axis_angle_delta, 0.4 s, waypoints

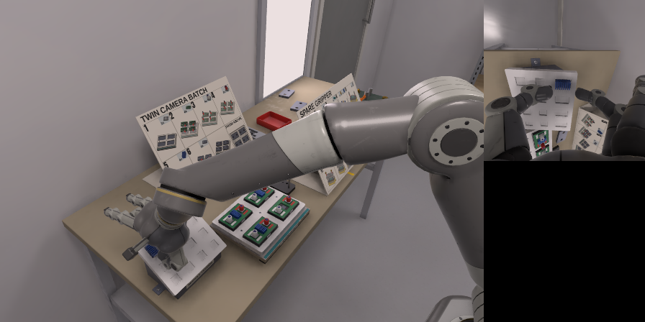R 677 323 127, 49 7 -87, 86 13 49, 38, tips 0 -32 158, 30 124 157, 0 29 160, -30 125 157. Base. Camera 166 517 739, 59 -55 -59, -68 -73 0

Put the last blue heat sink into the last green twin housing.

position: 0.8 0.2 -1.4; gripper: 3.8; thumb: 0.0 0.0 0.0; index: 0.0 0.0 0.0; middle: 0.0 0.0 0.0; ring: 0.0 0.0 0.0
base: 0.0 0.0 0.0
